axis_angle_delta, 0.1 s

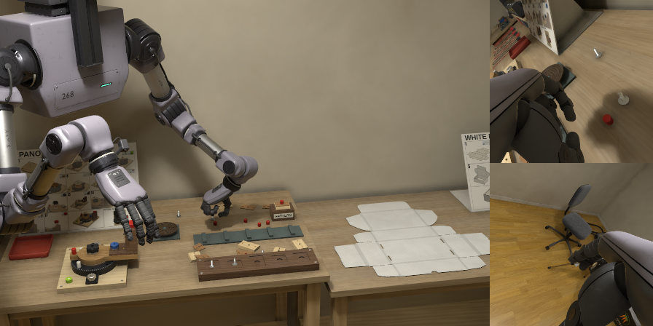R 488 -203 1242, 0 0 -100, 100 0 0, 96, tips 15 -12 123, 26 105 124, 5 106 125, -16 106 122, -40 102 103. L 125 421 890, 0 0 -100, 80 59 0, 5, tips 15 -32 109, 22 -61 109, 5 -43 74, -11 -40 66, -27 -38 59. Base. Camera 1451 -934 1879, -61 69 -38, 76 65 -2

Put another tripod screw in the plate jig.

right position: 0.0 0.0 0.0; rotation: -0.90 -0.42 -0.14 0.1
left position: -3.8 2.6 -0.3; rotation: -0.03 0.00 -1.00 3.7; gripper: 0.5; thumb: 0.0 0.0 0.0; index: 0.0 0.1 0.0; middle: 0.0 0.0 0.0; ring: 0.0 0.0 0.0; little: 0.0 0.0 -0.1
base: 0.0 0.0 0.0
